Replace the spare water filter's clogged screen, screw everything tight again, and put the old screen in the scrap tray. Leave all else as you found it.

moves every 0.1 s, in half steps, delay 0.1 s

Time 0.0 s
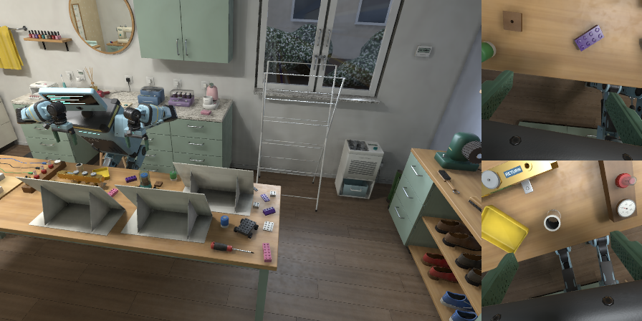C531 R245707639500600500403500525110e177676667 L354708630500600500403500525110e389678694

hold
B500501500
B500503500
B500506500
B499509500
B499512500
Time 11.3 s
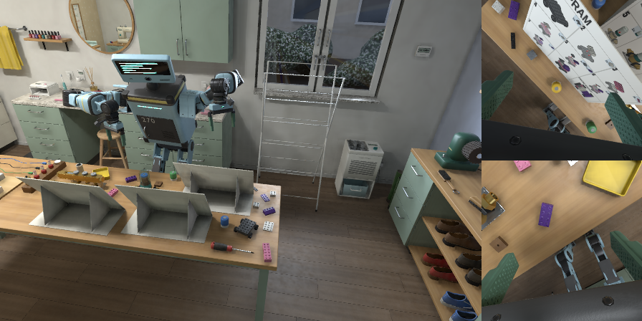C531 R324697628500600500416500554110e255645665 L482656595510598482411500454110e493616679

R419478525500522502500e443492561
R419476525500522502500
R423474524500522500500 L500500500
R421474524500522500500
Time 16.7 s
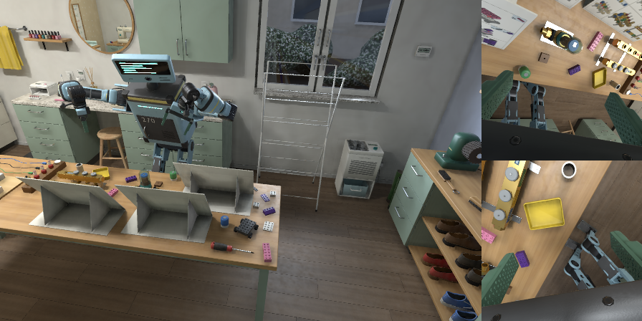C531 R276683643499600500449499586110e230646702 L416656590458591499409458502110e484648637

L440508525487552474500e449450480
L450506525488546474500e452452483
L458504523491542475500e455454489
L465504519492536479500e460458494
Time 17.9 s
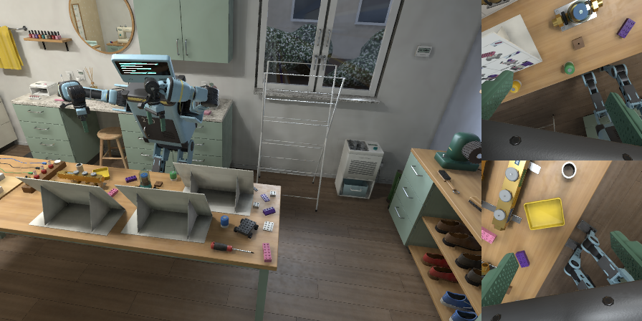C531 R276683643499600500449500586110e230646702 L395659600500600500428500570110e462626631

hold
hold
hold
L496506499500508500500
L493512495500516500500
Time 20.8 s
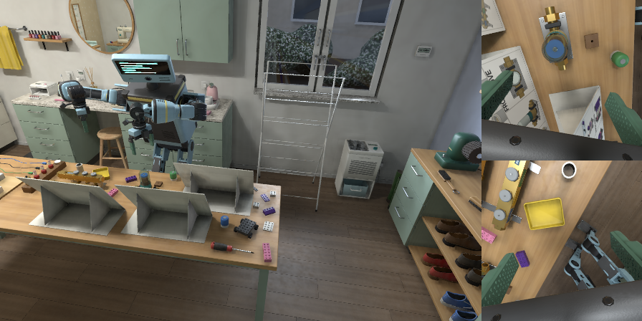C531 R276683643499600500449500586110e230646702 L376688590501600500558500582110e446643619

L493514495500518500500
L495510497500514500500
hold
L498502498
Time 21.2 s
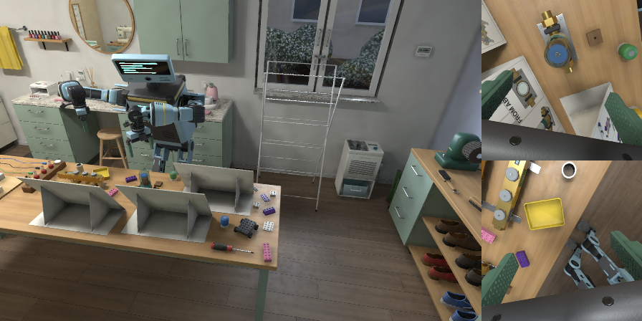C531 R276683643499600500449500586110e230646702 L374691588501600500569499572110e444645618

hold
hold
L500502500498508502500
L500506500498516502500
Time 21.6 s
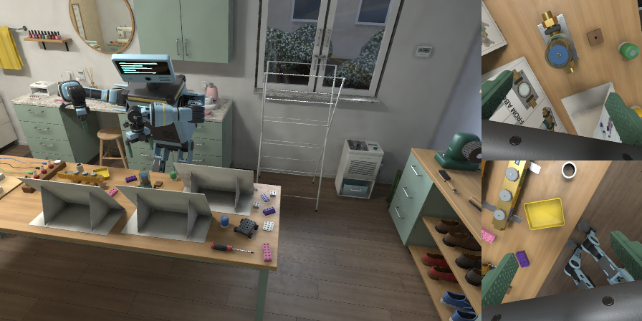C531 R276683643499600500449500586110e230646702 L374691588501600500570500571110e444645618

L500510500500522500500
L498512500500528500500
L498512498500530500500e500506498
L500514498500532500500
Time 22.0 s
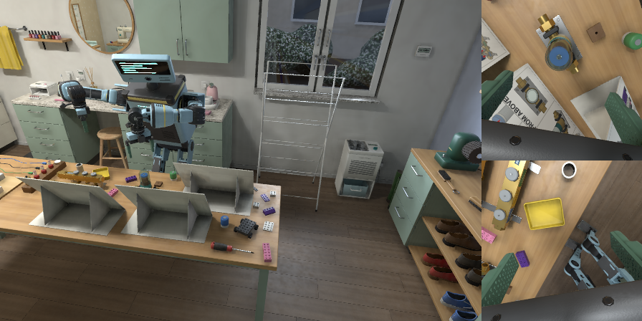C531 R276683643499600500449500586110e230646702 L373694588500600499583501555110e445647617

L500516500500532500500
L500512500500532500500
L500516500500532500500
L500516498500534500500e500504500
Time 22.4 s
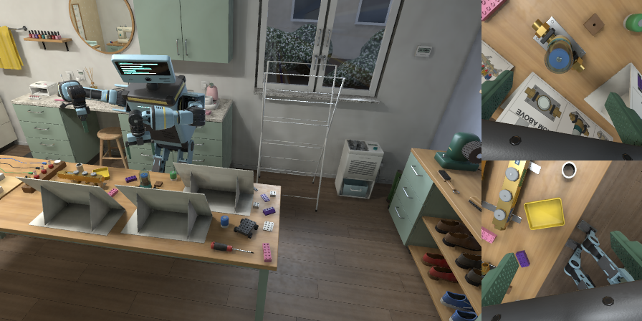C531 R276683643499600500449500586110e230646702 L373697588500600500594501533110e445650617

L500514498500532500500
L498514500500532500500
L498518500500532500500
L500512498498532500500
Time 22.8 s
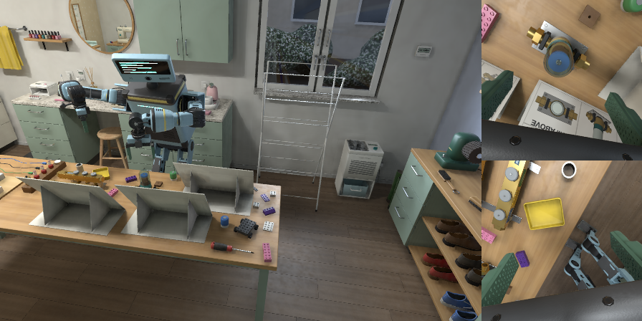C531 R276683643499600500449500586110e230645702 L373700588500600500599500512110e445650617

L500514498500532500500
L500514498500534500500
L500514498500534500500
L500514498500532500500
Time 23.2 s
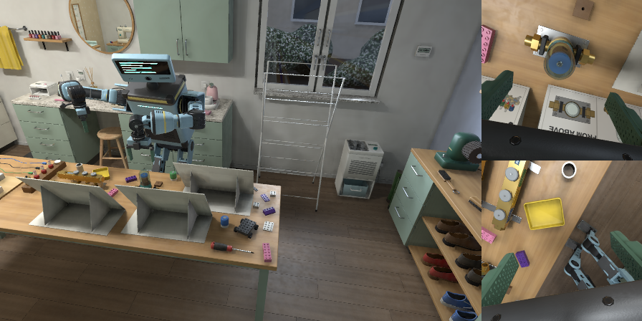C531 R276683643499600500449500586110e230645702 L373702588499600499599501487110e445653616

L500514500500532500500e500504498
L498514500500532500500
L498514500500532500500
L498512498500532500500
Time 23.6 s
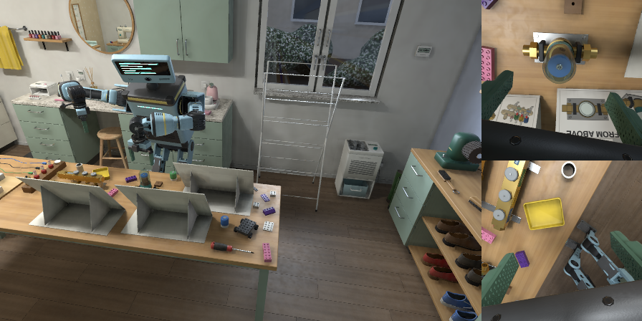C531 R276683643499600500449500586110e230646702 L373706587499600500592500461110e445655616

L500514498500532500500
L500514498500532500500
L500514498498534500500
L500516498500532500500e500504500
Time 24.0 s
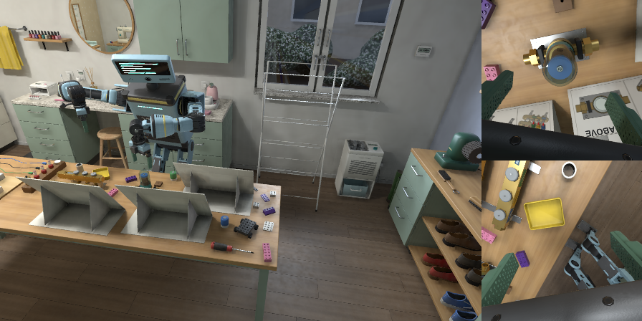C531 R276683643499600500449500586110e230646702 L373709587499600500582500442110e444657615

L500514500500528500500
L500510500500524500500
L500508500500518500500
L500506500500512500500
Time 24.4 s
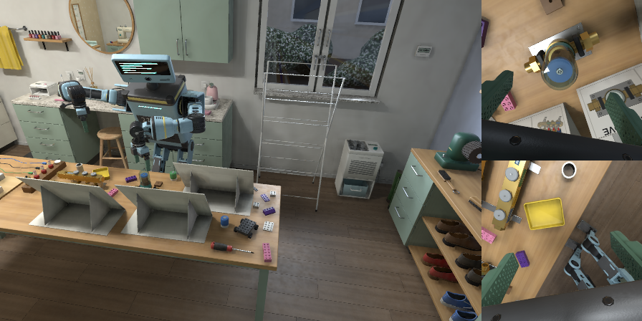C531 R276683643499600500449500586110e230646702 L373711587499600500567500426110e444658615

hold
L500500500500502500500
hold
hold
L500512500500504500494
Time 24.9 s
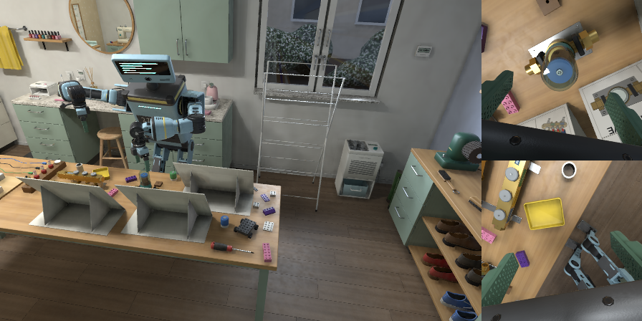C531 R276683643499600500449500586110e230646702 L373712587499600500565500424110e444658615

L500526502500508500484
L498538502500510500500
L496544503500512500492
L496550503500510500500
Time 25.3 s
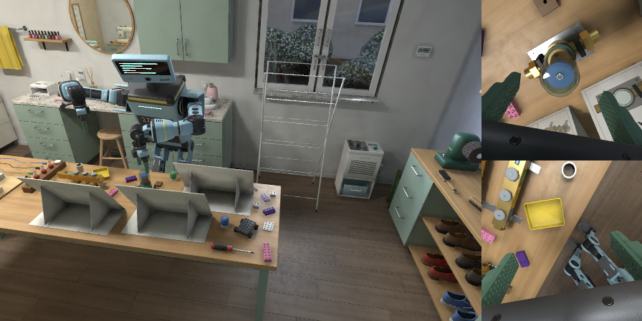C531 R276683643499600500449500586110e230646702 L372718587499600500560500420087e444662615

L496554503500508500495e496520499
L498554500
L500552498500502500496
L500548500500502500500
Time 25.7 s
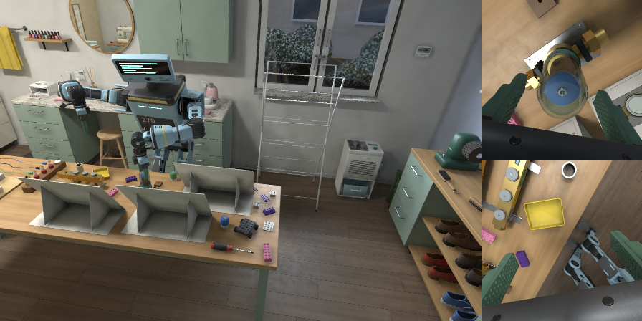C531 R276683643499600500449500586110e230646702 L372728588500600500556500417081e444666615

L500540502
L500528502
L500520502
L500510500
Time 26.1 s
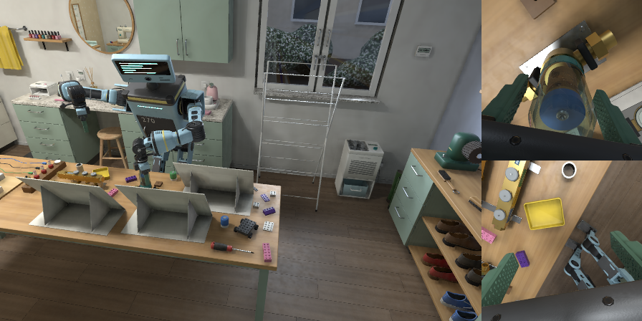C531 R276683643499600500449500586110e230646702 L372736588500600500556500417077e443671615

L500504500500500500503
hold
L500500500500500500495
hold
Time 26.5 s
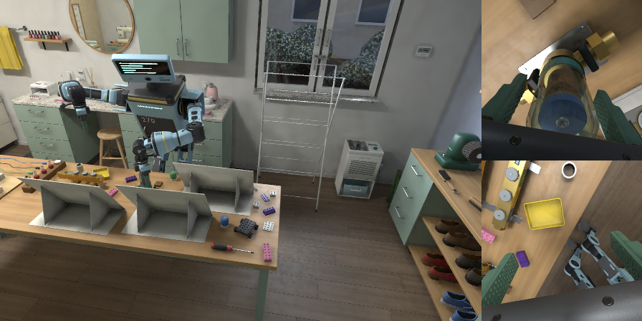C531 R276683643499600500449500586110e230646702 L372738588500600500556500417080e443671615

hold
hold
L500500500500500500487
L500500498500500500460
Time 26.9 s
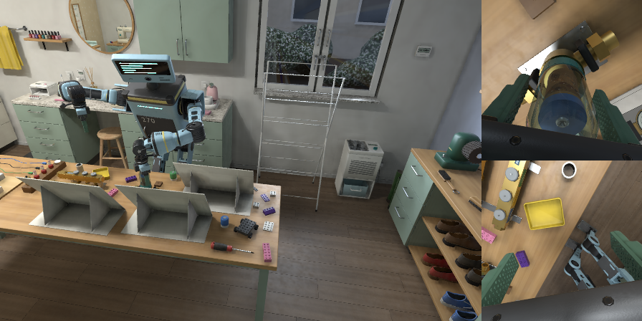C531 R276683643499600500449500586110e230646702 L372738588500600500556500417075e443671615

L500500498500500500460
L498500498500502500490
L498500498500502500490
L498500498500500500490
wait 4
L498500498500490500500
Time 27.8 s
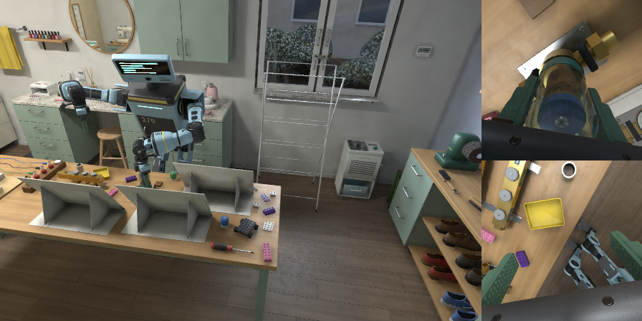C531 R277683643499600500449500586110e230646702 L372738588500600500556500417057e443671615

L498500498500476500500
L500500498500458500500
L500500498500444502500e500496500
L500500498500436502500
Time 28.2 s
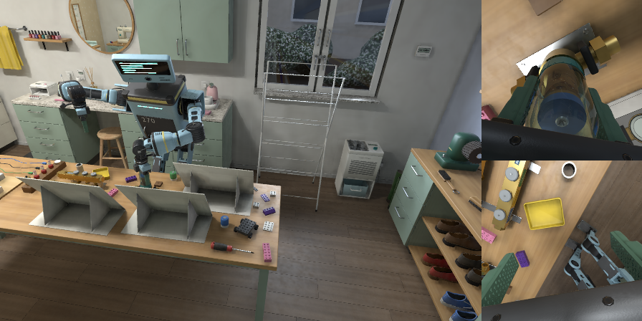C531 R277683643499600500449500586110e230646702 L372738588500600500571500430056e443671615

L500500498500430500500
L500500498500434500500
L500500498500444502500
L500500498500466502500
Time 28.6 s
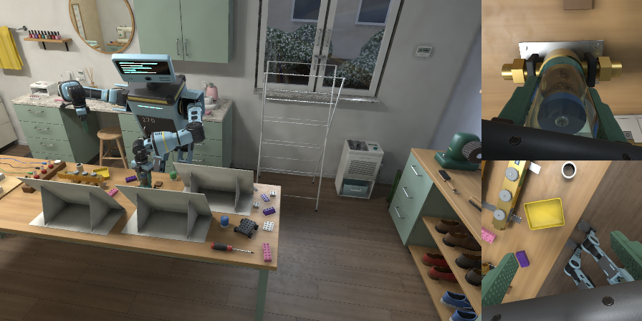C531 R277683643499600500449500586110e230646702 L372738588500600500595500470056e443672615

hold
hold
L500500498500476500500e500494498
L500500498500450500500
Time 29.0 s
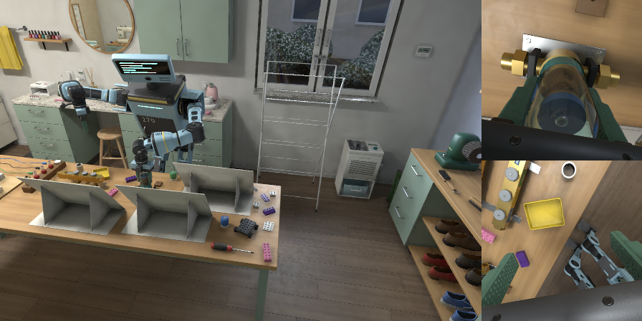C531 R276683643499600500449500586110e230646702 L372738588500600500598500482056e443671615

L500500498500430502500
L500500498500414502500
L498500498500404500500e500500500
L498500500500398500500
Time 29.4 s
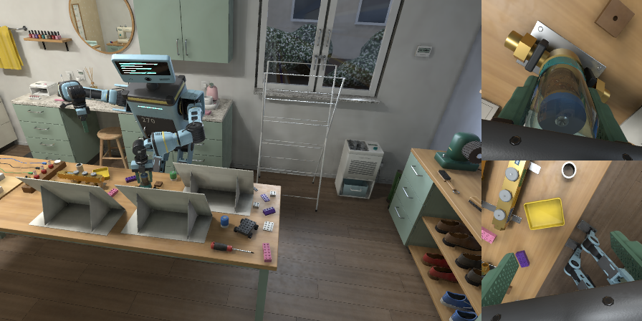C531 R276683643499600500449500586110e230646702 L372738588500600500593500537056e443672615

L498500500500398502500
L498500500500398500500e502500502
L498500500500396500500
L498500500500398500500
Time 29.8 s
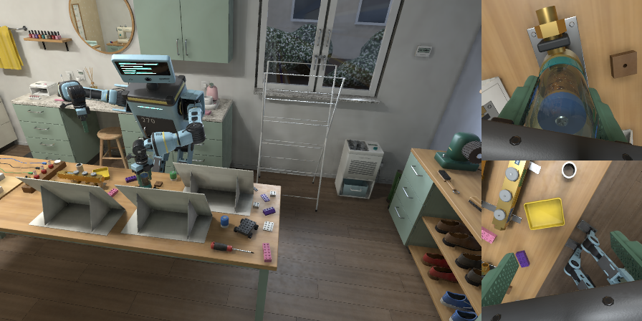C531 R277683643499600500449500586110e230646702 L372738588500600500542500591056e443672615

L498500500500410500500
L498500500500426500500e500498500
L498500498500446500500
L498500498500468500500
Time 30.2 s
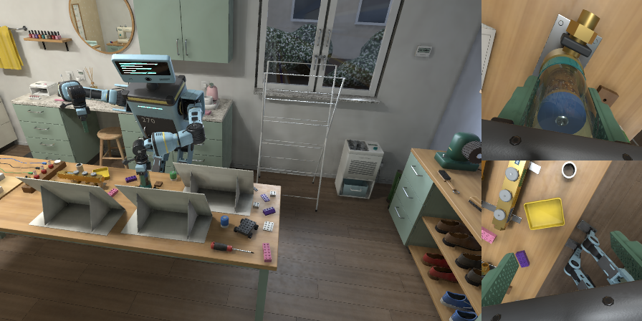C531 R277683643499600500449500586110e230646702 L372738588500600500486500599056e443673615

L498500498500486500500
hold
hold
L498500498500472500500
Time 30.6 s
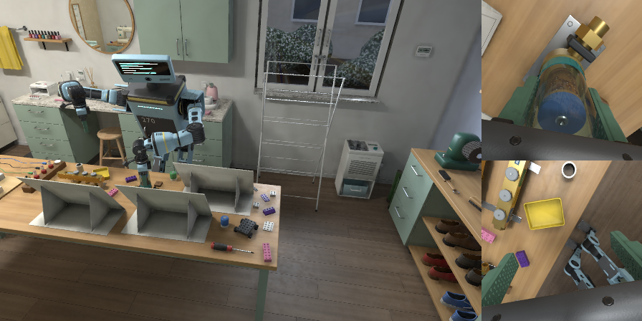C531 R277683643499600500449500586110e230646702 L372738588500600500472500596056e443673615

L498500498500442500500
L498500498500420500500e500500500
L498500498500406500500
L498500498500396500500
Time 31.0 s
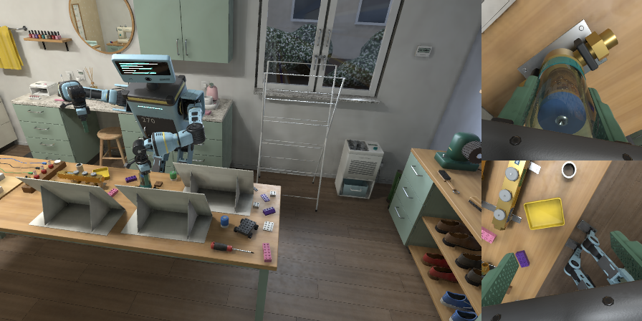C531 R277683643499600500449500586110e230646702 L372738588500600500432500574056e443673615

L498500498500394500500e500502500
L498500498500390500500
L498500498500392500500
L498500498500392500500e498502500
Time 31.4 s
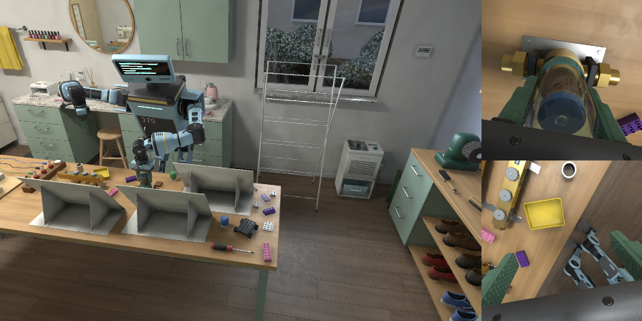C531 R277683643499600500449500586110e230646702 L372737588500600500400500503056e443675615

L498500498500392500500
L498502498500392500500
L498502498500392500500e500504500
L498502498500398500500
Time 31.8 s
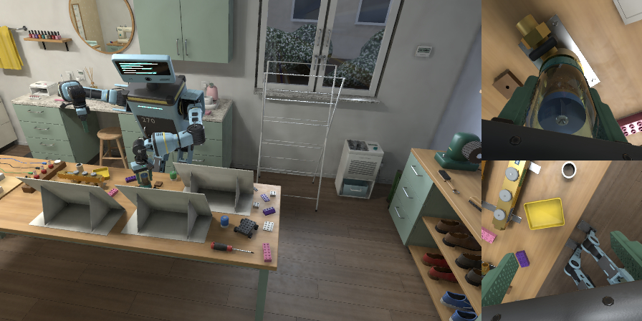C531 R277683643499600500449500586110e230646702 L372737588500600500428500431056e443675615

L498502498500408500500
L498500498500428500500
L498500498500450500500
L498498500500462500500e500496500
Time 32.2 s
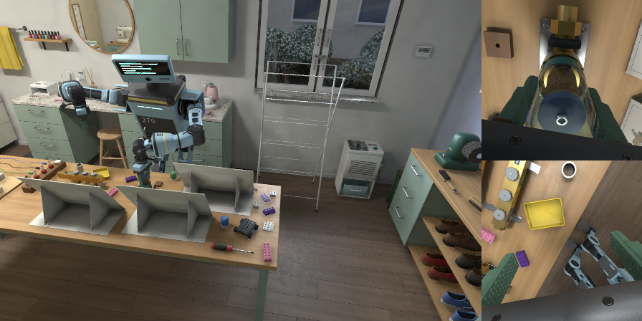C531 R277683643499600500449500586110e230646702 L372737588500600500476500403056e443676615

L498494500500468500500
L498494500500480500500
hold
hold
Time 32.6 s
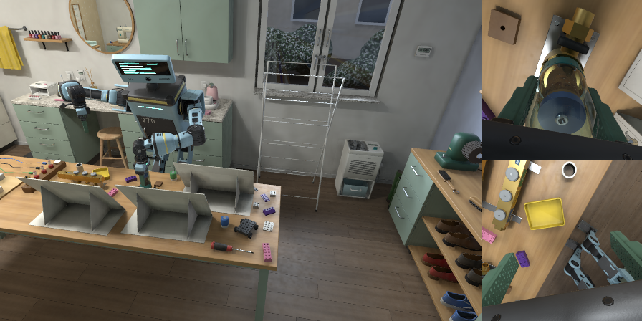C531 R277683643499600500449500586110e230646702 L372737588500600500499500400056e444676615

L498494500500502500518
hold
L500496500
hold
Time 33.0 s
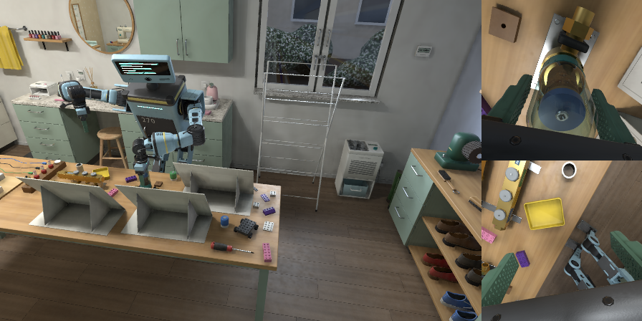C531 R276683643499600500449500586110e230646702 L371736588499600500499500400074e443675615

L502502500500504500500
L502502500500522500500
L502500500500546500500
L500500500500576500500
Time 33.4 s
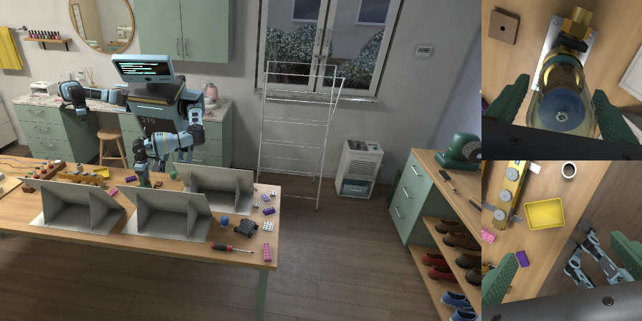C531 R276683643499600500449500586110e230646702 L372737587500600500492500400074e444676615

L500500500500598500500e500492500
L500500500500608500500
L500498500500610500500
L500502500500610500500e500494498
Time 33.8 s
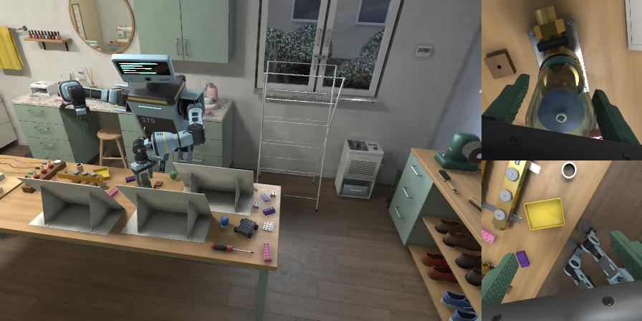C531 R276683643499600500449500586110e230646702 L372736587500600500425500434074e444675615

L500500500500610500500
L500500500500610500500
L500498500500610500500e500494500
L502500500500608500500
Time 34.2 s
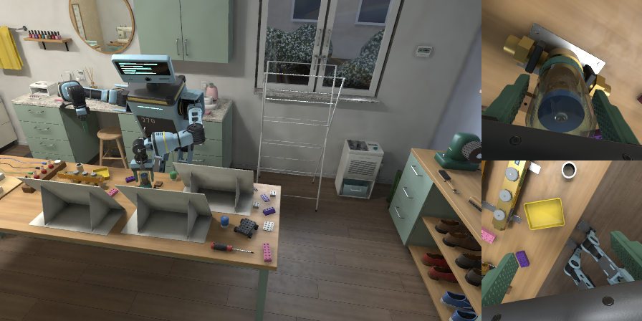C531 R276683643499600500449500586110e230646702 L372736587500600500400500499074e444674615

L500500500498610500500
L500502500498610500500e498496500
L500500500500610500500
L500500500500612498500
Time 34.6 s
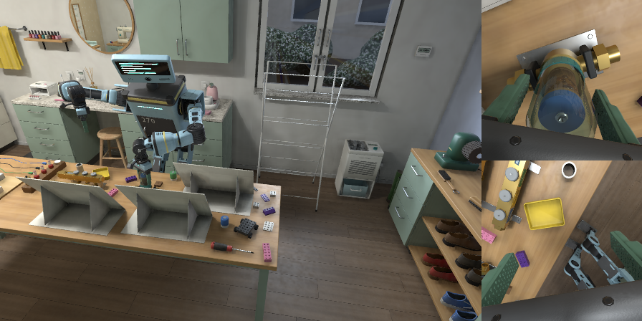C531 R276683643499600500449500586110e230645702 L372736587499600500438500578074e444673615

L500502500500612498500e498496498
L498500500500610500500
L500500500500610500500
L500500500500610500500e500494500
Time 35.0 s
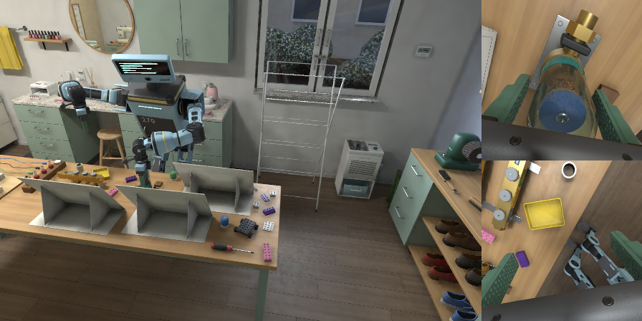C531 R276683643499600500449500586110e230646702 L372737588500600500516500599074e443673615

L500500500500608500500
L500498500500608500500
L500500500500610500500e502496500
L500500500498610500500
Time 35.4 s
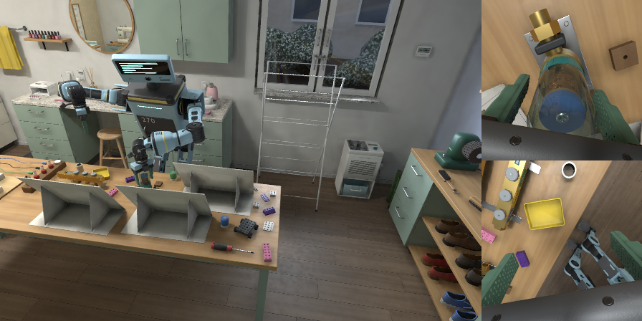C531 R276683643499600500449500586110e230646702 L372737588500600500576500565074e443672615

L500500500500610500500
L500500500500610500500e500496500
L500500500500608500500
L500500500500610500500
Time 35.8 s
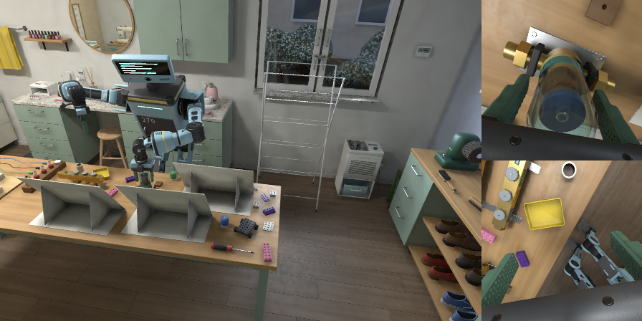C531 R276683643499600500449500586110e230646702 L372737588500600500598500479074e443671615

L500500500500606500500e500496500
L500500500500588500500
L500498500500564500500
L500500500500534500500
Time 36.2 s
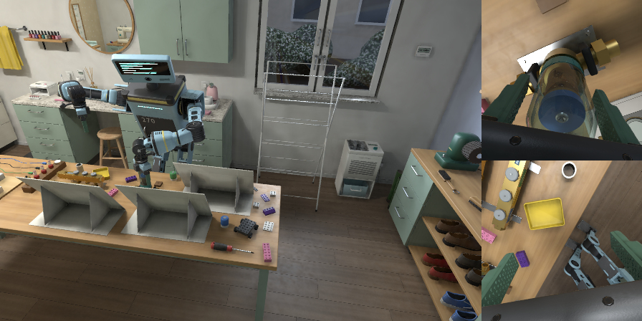C531 R276683643499600500449500586110e230646702 L372737588500600500565500424074e443670615

hold
hold
L500500500500500500460
L500500500500500500460
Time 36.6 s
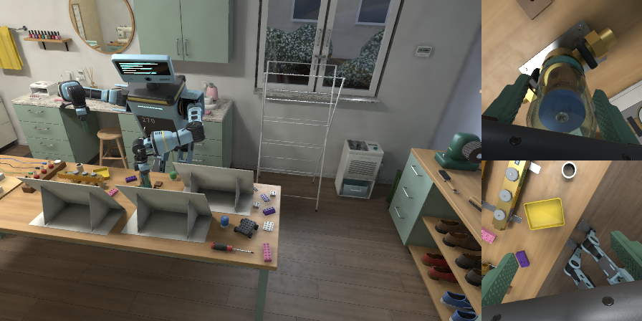C531 R276683643499600500449500586110e230646702 L372737588500600500553500415074e443671615

L500500500500500500460
L500500500500500500460
L500500500500498500490
L500498500500484500490
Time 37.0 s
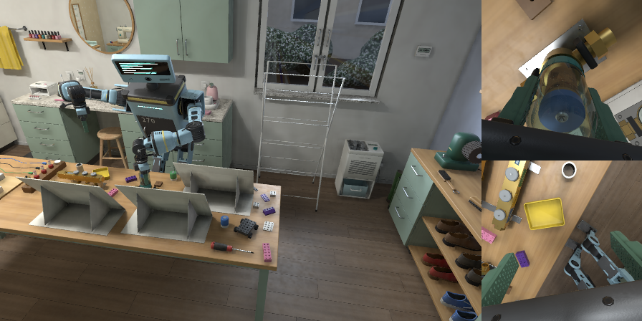C531 R276683643499600500449500586110e230646702 L372737588500600500552500415056e443671615

L500498500500466500490
L500498500500434500500e502496500
L500498500500406500500
L500498500500392500500
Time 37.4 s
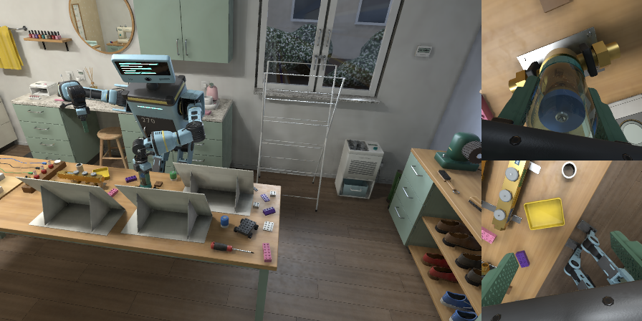C531 R276683643499600500449500586110e230646702 L372737588500600500585500447056e443671615

L500498500500390500500e502500502
L500498500500390500500
L500498500500388500500
L500498500500390500500e502500502
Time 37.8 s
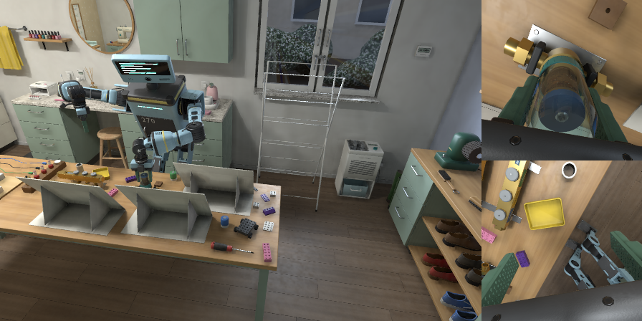C531 R276683643499600500449500586110e230646702 L372737588500600500599500516056e443671615

L500498500500390500500
L500500500500390500500
L500500500500390500500e502500500
L500500500500390500500
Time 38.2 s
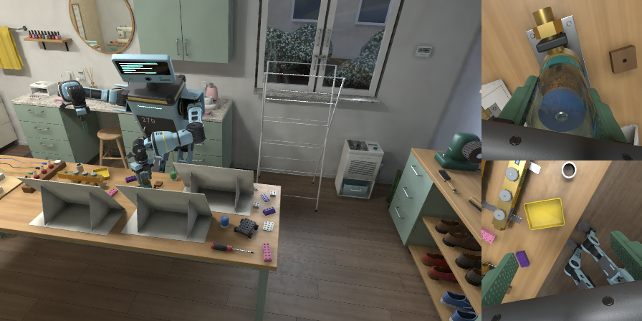C531 R277683643499600500449500586110e230646702 L372736588500600500556500583056e443672615

L500500500500390500500
L500500500500390500500e500500500
L500500500500390500500
L500500500500388500500
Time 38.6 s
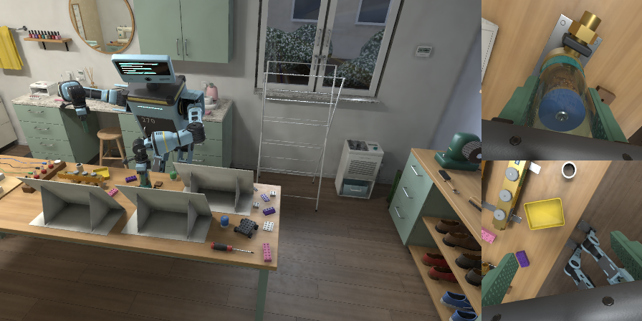C531 R276683643499600500449500586110e230646702 L372736588500600500477500597056e443672615

L500500500500390500500e500502500
L500500500500388500500
L500500498500390500500
L500500498500390500500e500502500
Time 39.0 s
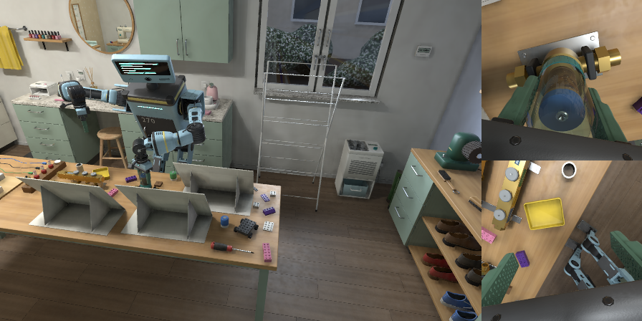C531 R276683643499600500449500586110e230646702 L372736588500600500409500541056e444673615

L500500498500390500500
L500500498500390500500
L500500498500390500500e500502502
L500500498500388500500
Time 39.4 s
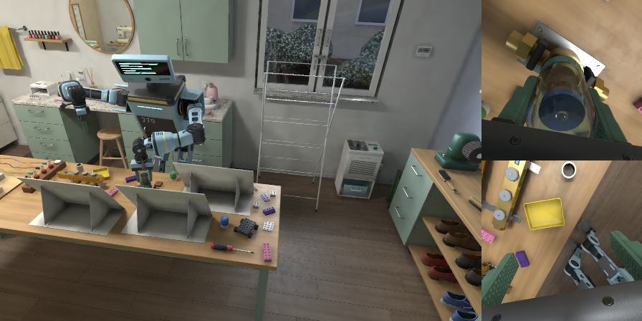C531 R276683643499600500449500586110e230646702 L372736588500600500404500471056e444674615

L500500498500388500500
L500500498500390500500e500502500
L500500498500396500500
L500500498500418500500
